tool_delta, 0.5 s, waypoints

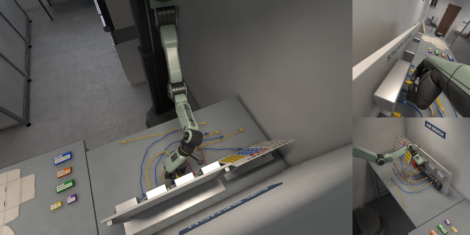R -9 921 158, 14 94 -30, -94 3 -34, 0, tips 21 45 128, 24 69 131, 8 54 75, -13 51 67. Base. Camera 1968, -1 87 48, 100 1 0

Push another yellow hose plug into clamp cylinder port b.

R515494503500500500500t505522487i505478485m500500500r500500500 B500500500
